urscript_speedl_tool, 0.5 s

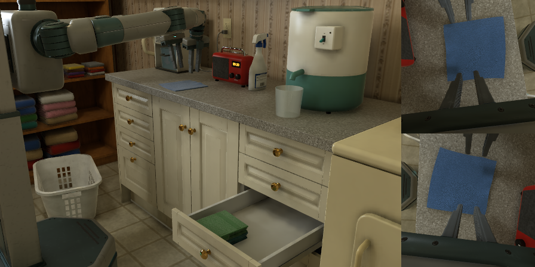R -35 329 1960, -8 97 21, 82 -6 58, 28. L -121 329 2081, 18 97 -14, -80 6 -59, 28. Camera 853, 0 32 95, 100 1 0

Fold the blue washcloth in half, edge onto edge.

speedl(in_tool([0.001, -0.006, -0.002, 0.02, -0.01, 0.01]), a=5) # right
rq_move(200) # right
speedl(in_tool([0.000, 0.005, -0.002, -0.02, 0.01, 0.02]), a=5) # left
rq_move(199) # left
